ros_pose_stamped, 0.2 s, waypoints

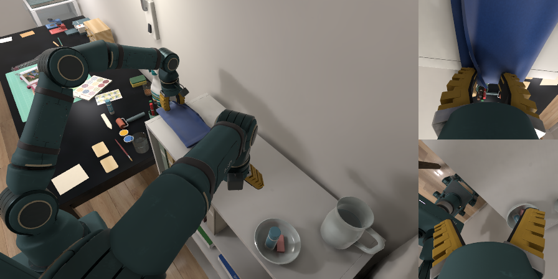R 492 -109 142, 2 0 -100, 82 -57 1, 87. L 605 383 18, -1 0 -100, -100 4 1, 40. Camera 250 -358 689, 39 55 -74, 80 -60 -2
right_pose: {position: {x: 0.4920, y: -0.1093, z: 0.1421}, orientation: {x: 0.887, y: 0.462, z: 0.006, w: 0.005}}
right_gripper: {position: 0.0872}
left_pose: {position: {x: 0.6048, y: 0.3833, z: 0.0184}, orientation: {x: 0.694, y: -0.720, z: -0.002, w: 0.002}}
left_gripper: {position: 0.0399}

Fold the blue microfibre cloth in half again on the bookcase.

right_pose: {position: {x: 0.4850, y: -0.1224, z: 0.1461}, orientation: {x: 0.895, y: 0.447, z: -0.001, w: 0.000}}
right_gripper: {position: 0.0867}
left_pose: {position: {x: 0.6051, y: 0.3847, z: 0.0168}, orientation: {x: 0.694, y: -0.720, z: -0.002, w: 0.000}}
left_gripper: {position: 0.0382}
